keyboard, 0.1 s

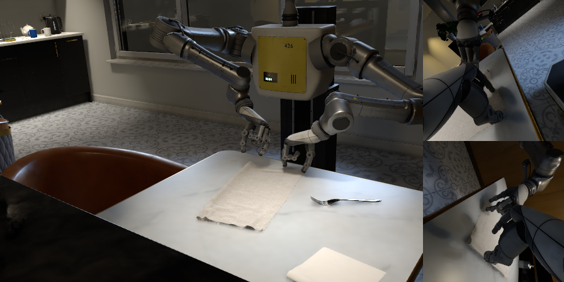R 108 525 1384, -31 81 -50, 84 -1 -54, 28, tips 14 20 134, 16 82 136, 7 47 80, -11 43 71. L 240 567 1330, -16 99 6, 87 16 -47, 30, tips 13 -19 134, 16 -83 136, 7 -47 80, -11 -44 71. Camera 588, -2 33 94, 100 6 0

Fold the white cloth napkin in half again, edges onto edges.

R> d1 f2 q1 x5 thumb 1 2 0 index 0 -3 0 L> r3 x5 thumb 0 -3 0 index 0 3 -1
